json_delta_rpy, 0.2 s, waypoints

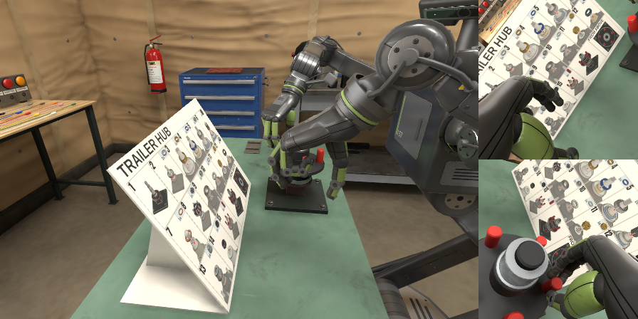R 435 51 140, -4 4 -100, 70 71 0, 13, tips 14 32 124, 25 60 125, 6 60 125, -10 43 56, -22 41 51. L 386 366 202, 0 -1 -100, -91 41 0, 60, tips 15 -9 124, 24 -84 125, 6 -84 125, -10 -41 66, -22 -39 60. Base. Camera 428 748 423, 16 -89 -43, -99 -17 -2

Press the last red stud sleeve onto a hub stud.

{"right": {"position": {"x": 0.2, "y": -0.1, "z": 1.8}, "rotation": {"roll": -0.1, "pitch": 0.1, "yaw": 0.0}, "grip": 0.25, "thumb": {"thumb_x": 1.0, "thumb_y": -6.0, "thumb_z": 0.0}, "index": {"index_x": 0.0, "index_y": 7.0, "index_z": 0.0}, "middle": {"middle_x": 0.0, "middle_y": 7.0, "middle_z": 0.0}, "ring": {"ring_x": 0.0, "ring_y": -2.0, "ring_z": 4.0}, "little": {"little_x": 0.0, "little_y": -1.0, "little_z": 2.0}}, "left": {"position": {"x": 0.4, "y": -0.3, "z": 0.0}, "thumb": {"thumb_x": 0.1, "thumb_y": 0.0, "thumb_z": 0.0}, "index": {"index_x": 0.5, "index_y": 0.0, "index_z": -0.2}, "middle": {"middle_x": 0.0, "middle_y": 0.5, "middle_z": -0.1}, "ring": {"ring_x": 0.0, "ring_y": 0.0, "ring_z": 0.2}, "little": {"little_x": 0.3, "little_y": 0.0, "little_z": 0.0}}, "base": {"forward": 0.1, "left": 0.1, "turn_left": 0.0}}
